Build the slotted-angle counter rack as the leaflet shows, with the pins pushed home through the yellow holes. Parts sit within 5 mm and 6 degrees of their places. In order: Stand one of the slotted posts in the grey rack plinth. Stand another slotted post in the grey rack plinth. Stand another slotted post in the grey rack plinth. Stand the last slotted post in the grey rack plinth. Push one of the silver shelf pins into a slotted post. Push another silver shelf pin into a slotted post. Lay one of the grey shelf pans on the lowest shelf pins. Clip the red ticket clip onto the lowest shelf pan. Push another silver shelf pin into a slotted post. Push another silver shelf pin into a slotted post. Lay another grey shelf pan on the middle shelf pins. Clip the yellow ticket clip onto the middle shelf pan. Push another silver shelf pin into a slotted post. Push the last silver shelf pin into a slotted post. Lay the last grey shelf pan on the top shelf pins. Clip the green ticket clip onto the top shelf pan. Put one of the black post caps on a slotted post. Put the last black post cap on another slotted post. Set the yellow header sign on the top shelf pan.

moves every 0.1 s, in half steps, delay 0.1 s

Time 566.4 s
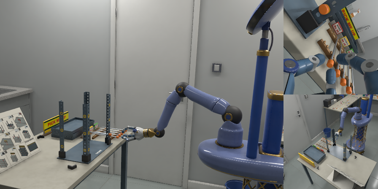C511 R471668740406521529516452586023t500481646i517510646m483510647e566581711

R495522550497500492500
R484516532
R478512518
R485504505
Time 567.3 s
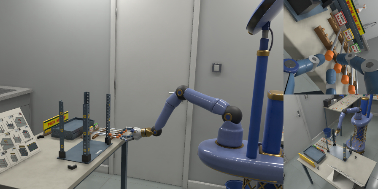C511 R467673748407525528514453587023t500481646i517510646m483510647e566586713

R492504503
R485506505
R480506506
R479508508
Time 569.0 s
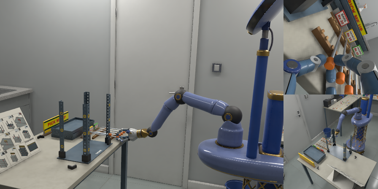C511 R460675750407525528514453587016t500482647i512507647m486508647e564593713

Rt500518491i479488485m522487486
Rt500528483i469482472m533481473
R500496500t500528483i469482472m533481472
R501490499502500504500t500521488i475486481m526484481
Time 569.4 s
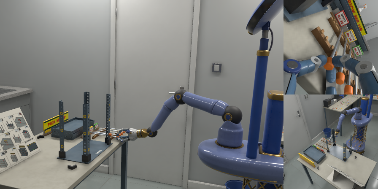C511 R460675750407525528514453587010t500485646i509505645m488508646e564592713

R508474497503500511500t500520489i476487482
R518456495503500514500m525483481
R536450487505500513500t500522487i475486480m527482479
R559462475505500510500
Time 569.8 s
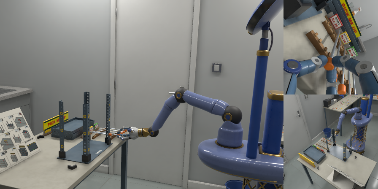C511 R463668749406517529518452586010t500485646i509505645m488508646e566587714

R571476468t500524485i472484476m530480475
R577488465500500503500t500527483i469483473m532479472
R581494463t500528482i468482471m533478470
R582496462e514472500
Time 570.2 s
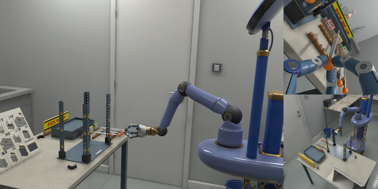C511 R480663742405514529520452585010t500485645i509505645m489508645e571577715

R579498462
R581498463
R572496458
R559496446
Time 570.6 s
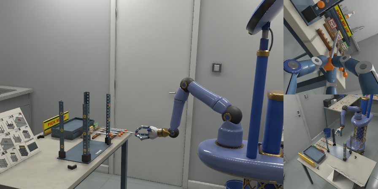C511 R498662734405514529520452585010t500485645i509505645m489508645e574572715

R537494431
R513492419
R496492411
R491494407t500528481i469483472m533477469
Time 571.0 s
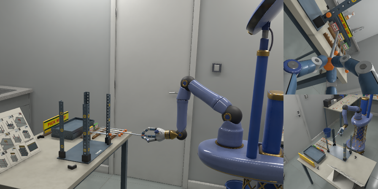C511 R504661721405514529520452585010t500485645i509505645m489508645e572571713

R490496411
R484496414
R479498417
R473502417501500501500
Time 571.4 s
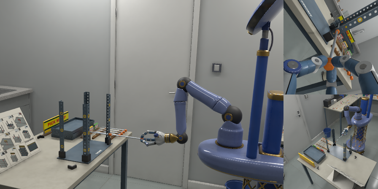C511 R502660701405514529520452585010t500485645i509505645m488508645e566572705

R468502418
R466500416
R468500418
R468500418500498503500
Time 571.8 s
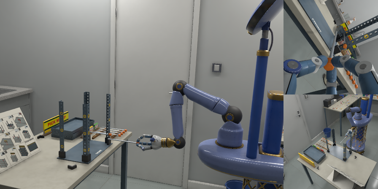C511 R496661683405513530520451585010t500485645i509505645m489508645e558576696

R468502418i469484473m533476469
R469502416t500523486i474487480m528478476
R470502418t500520489i478489484m524480480
R469500416
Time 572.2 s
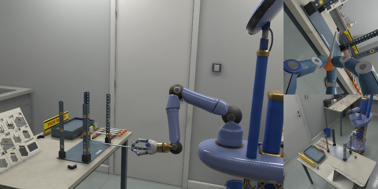C511 R488661662405512529520451585010t500485645i509505645m488508646e551582682

R468502418t500523486i474487480m527478476
R467502415t500526484i472486477m530477472
R472502427t500528481i469484473m533475468
R477500443
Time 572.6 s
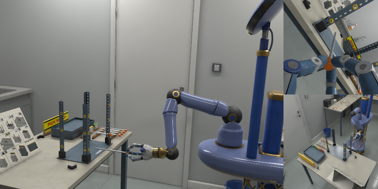C511 R482662646405512529520452585010t500485645i509505645m488508646e549586673

R486500465
hold
R500498497t500523486i475488481m527477476
Rt500520489i479490485m524479480
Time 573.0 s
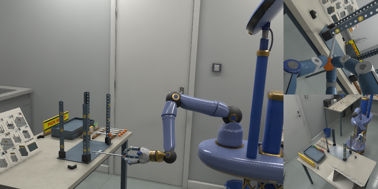C511 R478662637405512529520452585009t500485645i508505645m488508645e547588667

hold
R497498503500500503500
R493496504502502504500
R493496504502502504500
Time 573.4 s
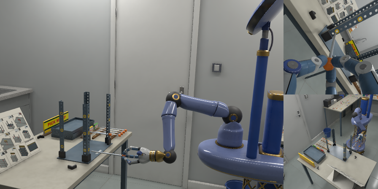C511 R478661637405510529521452585010t500485646i508505645m488508646e547588667

R492496503502502504500
R487496505
R485498505
R485500505
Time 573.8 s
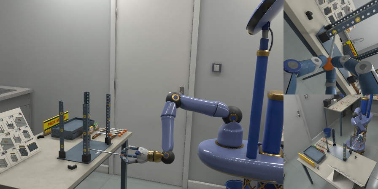C511 R475661638405509530523451584010t500485646i508505645m488508646e547589667

R485500505t500524485i476488482m527477475
R487500505t500527483i473486478m530476471
R494498503t500529481i470485475m533475467
hold
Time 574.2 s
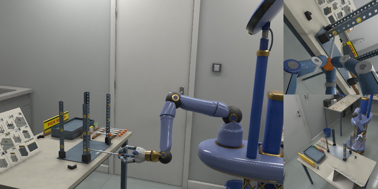C511 R472661639405509530523451584010t500485646i508505645m488507646e547589667

hold
hold
R486500506
R468500511
R451498517
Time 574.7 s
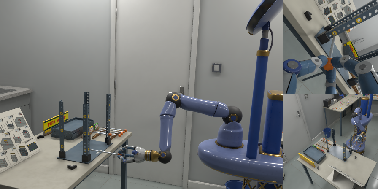C511 R470661640405509530523451584009t500485645i508505645m488507646e547589667

R441498522
R437498523t500529480i471485476
R434498523
R434500521
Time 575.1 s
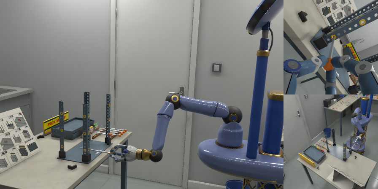C511 R459661644405508531523451584009t500485645i508505645m488507646e547591668

R434500521
R434498523499498499500
R436498522
R447498519i472485477m533474467
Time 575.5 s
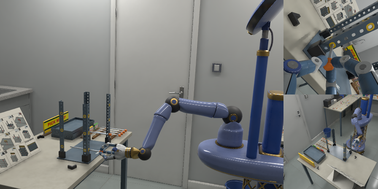C511 R444661648405509531523451584009t500485645i508505645m488508646e546595668

R464498513
R483498506
hold
R500498500500500500500t500524485i478489484m528476473
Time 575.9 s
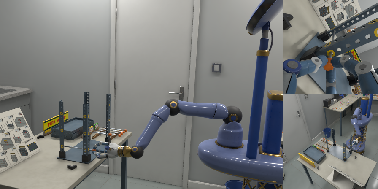C511 R435661651405509530522452585009t500485645i508505645m488507646e546599667

Rt500521488i482491488m524478478
Rm525478478
R499502499500500503500m525478477
R496504499502500504500
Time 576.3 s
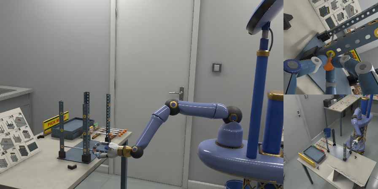C511 R435661651405509530522452585010t500485645i508505645m488507646e546599667

R492504500502500504500
R489502503
R487500505
R487500505t499522487i482491489
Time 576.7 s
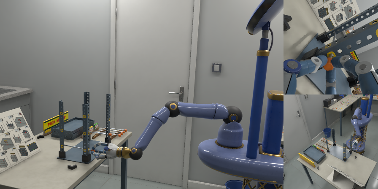C511 R433661652405507530524452584010t500485646i508505645m488507646e545602666

R490500505
R492500503
R494500503
hold
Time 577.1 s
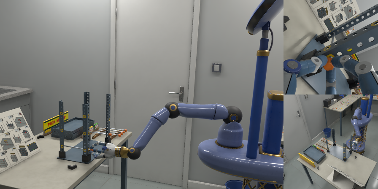C511 R431661652405507530524452584010t500485645i508505645m488507646e545603666

Rt499524486i481490487m527477475
Rt499522487i483491489m526477477
Rt499522487
R496500502t499522487
R490500502
R489500503
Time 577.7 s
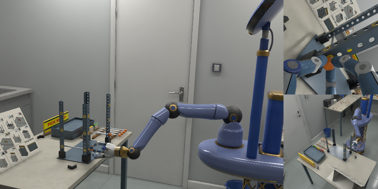C511 R430661653405507530524452584010t500485645i508505645m488507646e545603666

R492500503
R494500503t499522487m526477476
R496500502t499522487
Rt499524485i481490487m527477474
